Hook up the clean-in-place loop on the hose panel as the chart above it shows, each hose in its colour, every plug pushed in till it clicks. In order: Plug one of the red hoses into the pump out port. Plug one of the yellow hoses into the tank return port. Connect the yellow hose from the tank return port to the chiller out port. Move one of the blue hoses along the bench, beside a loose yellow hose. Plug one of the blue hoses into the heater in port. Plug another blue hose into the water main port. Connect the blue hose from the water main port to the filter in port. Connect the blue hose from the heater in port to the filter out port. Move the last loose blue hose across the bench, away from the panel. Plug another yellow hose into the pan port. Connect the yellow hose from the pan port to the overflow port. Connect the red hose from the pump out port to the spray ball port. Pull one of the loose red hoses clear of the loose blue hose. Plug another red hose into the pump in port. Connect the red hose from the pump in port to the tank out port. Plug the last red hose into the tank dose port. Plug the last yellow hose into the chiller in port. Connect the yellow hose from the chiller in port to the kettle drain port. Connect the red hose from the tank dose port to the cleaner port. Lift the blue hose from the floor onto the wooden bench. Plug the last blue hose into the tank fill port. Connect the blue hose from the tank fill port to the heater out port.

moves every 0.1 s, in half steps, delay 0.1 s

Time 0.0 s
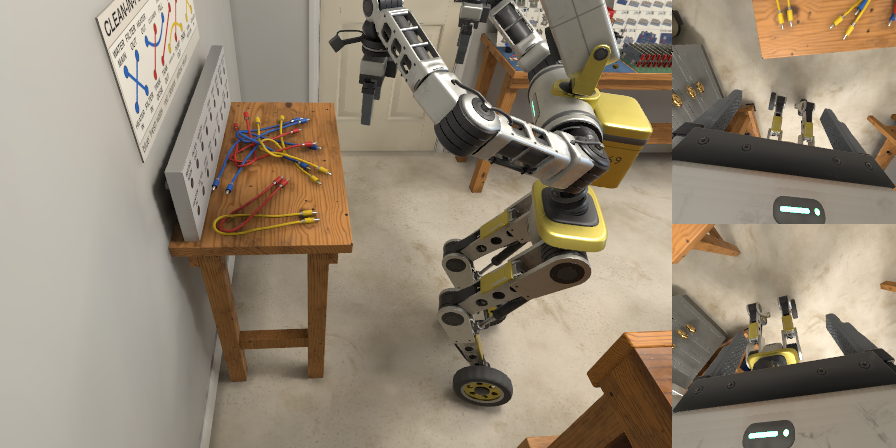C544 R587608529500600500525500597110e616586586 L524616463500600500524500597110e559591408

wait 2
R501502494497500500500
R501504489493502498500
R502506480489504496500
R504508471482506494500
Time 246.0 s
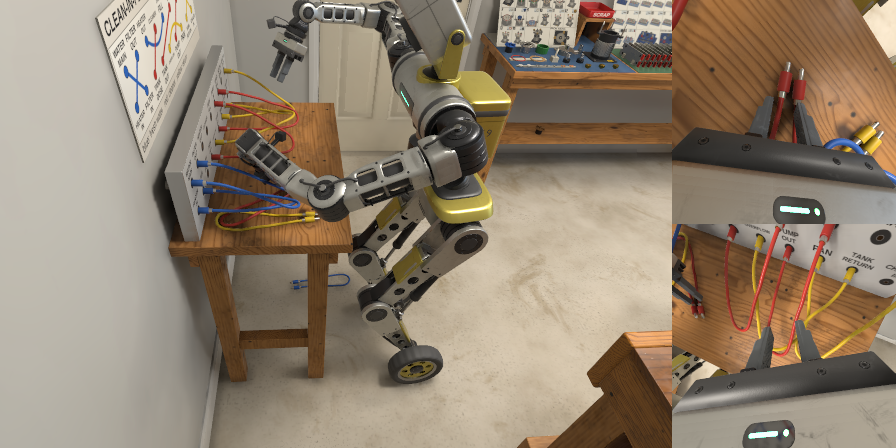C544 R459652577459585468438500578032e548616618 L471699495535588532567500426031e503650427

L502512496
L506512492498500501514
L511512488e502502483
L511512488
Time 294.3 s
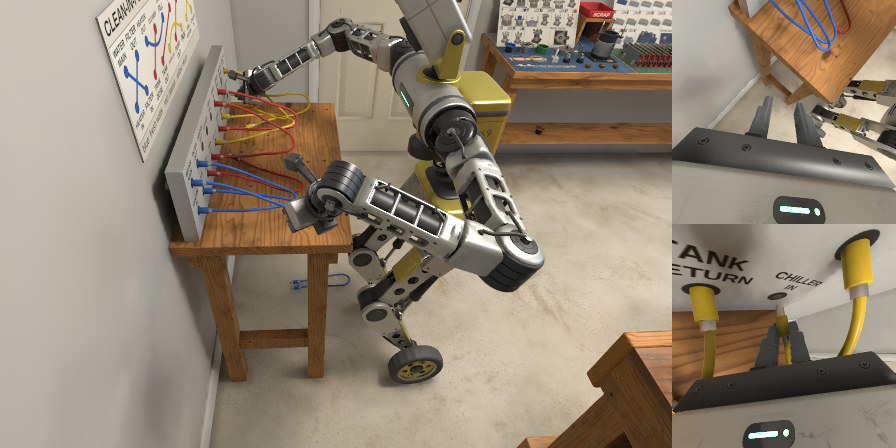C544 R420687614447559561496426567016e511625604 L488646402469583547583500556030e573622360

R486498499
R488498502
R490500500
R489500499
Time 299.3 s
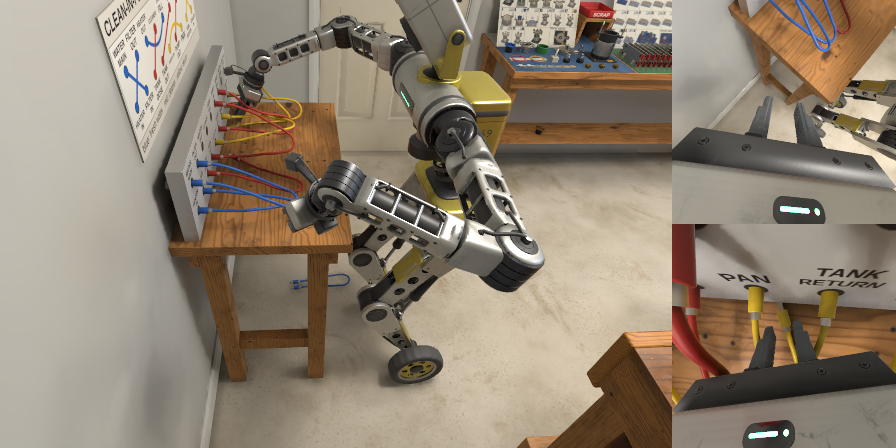C544 R421694581455588483465500594026e513624605 L488646402468583547583500556030e573622360

hold
hold
R498516504485502491500
R496524508472502484500
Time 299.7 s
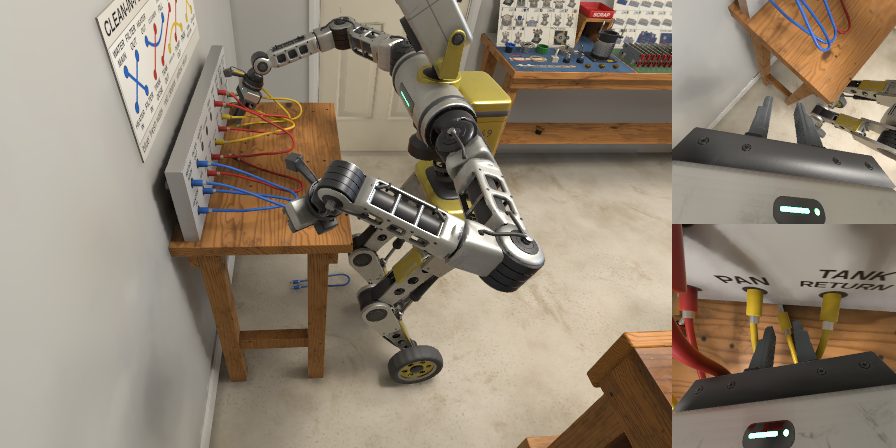C544 R421694581456588482465502594026e512625605 L488646401468583547583500556030e573622360

R494528505477502488500
R493528501
R493524501
R496518501500500497500
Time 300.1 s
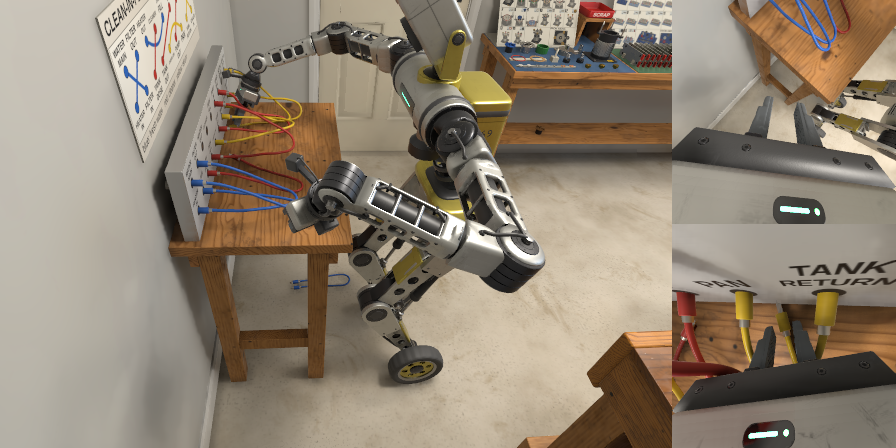C544 R420698581460587470467517593025e510628603 L489646401468582547583500556030e573622360

hold
hold
R494520502
R492526499
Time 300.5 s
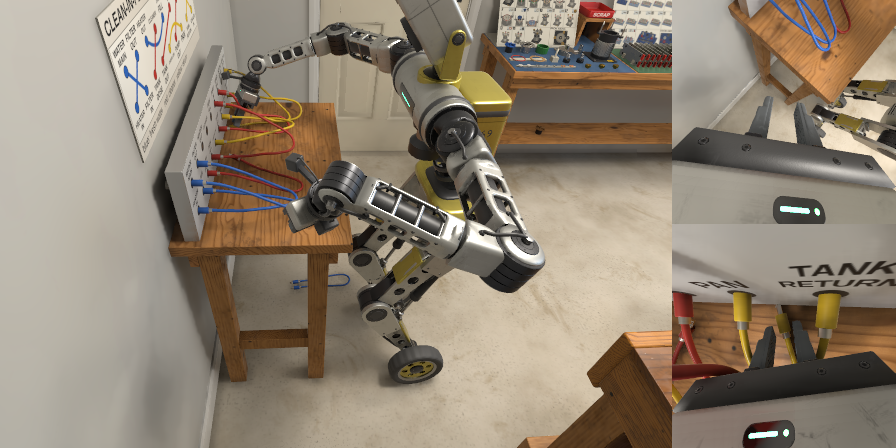C544 R419698581460587470467517593025e509629603 L489646401468582547583500556030e573622360

R492524499
R494520499500500497475
hold
hold
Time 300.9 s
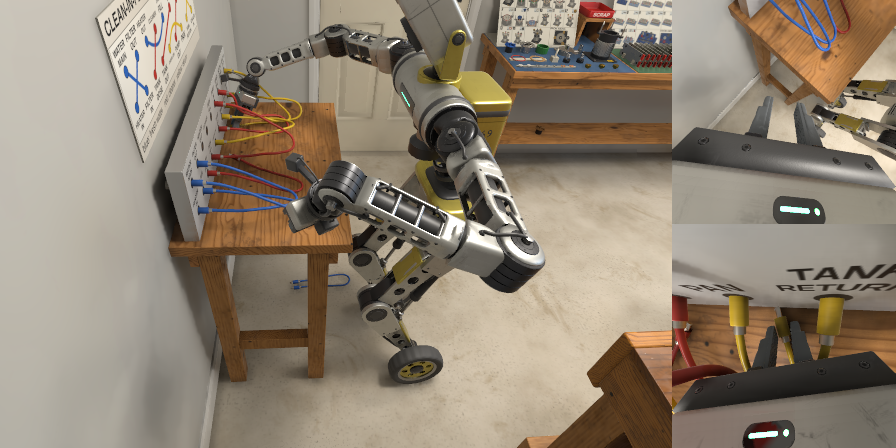C544 R419700581460587470466517593016e508629602 L489646401468582547583500556030e573622360

hold
hold
hold
R508494509
R517472517
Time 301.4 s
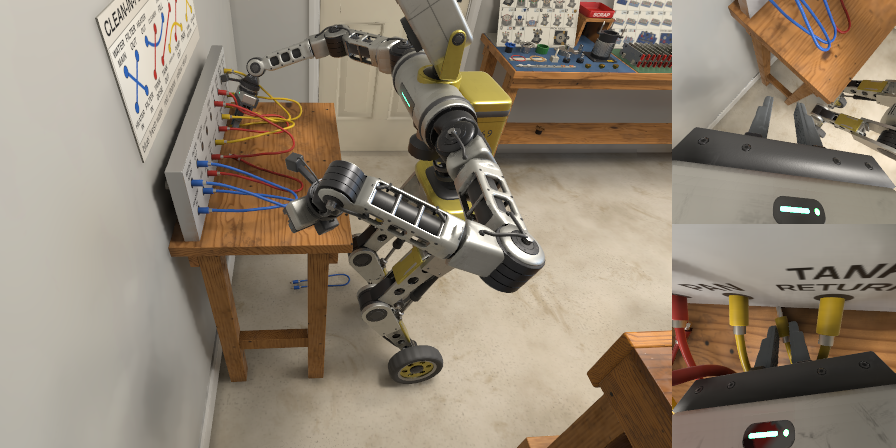C544 R419700581460587469466517592016e509629602 L489646401468582547583500556030e573622360

R523456522503504497500
R523444522503506497500
R522444523507510499500
R523448525513512503500
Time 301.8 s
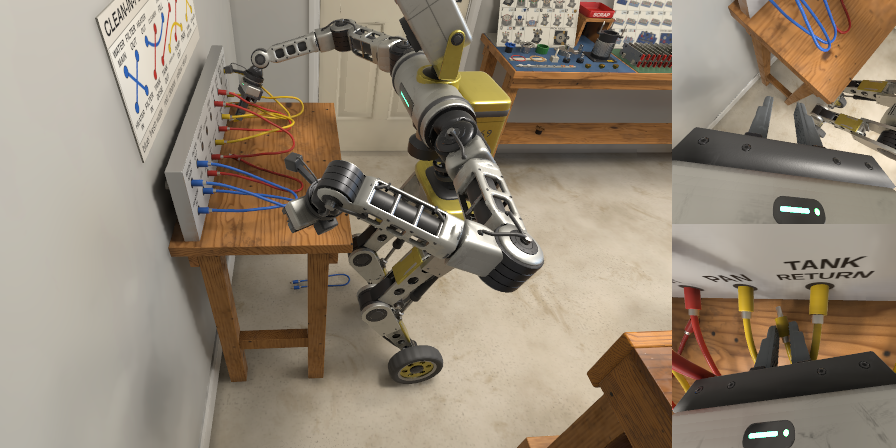C544 R423690585460588472468515594016e516624608 L488646401469583547583500556030e573622360

R523450525515512506500
R519454523514512504500
R510472515508508501500
hold
